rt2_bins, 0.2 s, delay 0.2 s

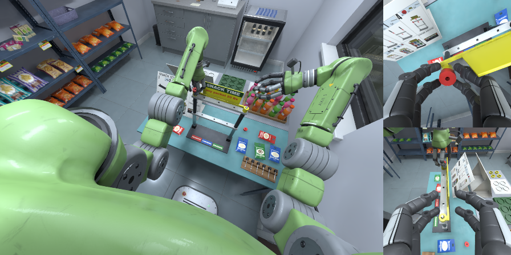R 621 -69 520, 2 82 -57, 100 -2 1, 30, tips 19 -23 146, 18 23 147, -18 23 147, -18 -23 147. L 607 228 413, 0 0 -100, -45 -89 0, 23, tips 18 19 147, 18 -19 147, -18 -19 147, -18 19 147. Base. Camera 98 27 919, 47 21 -86, 40 -92 0

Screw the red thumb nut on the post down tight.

0 128 128 128 128 128 128 193 128 128 128 128 128 128 128 128 128 128 128 128 128 128 128 128 128 128 242 128 125 128 128 130 128 128 131 128 128 125 128 128 128 128
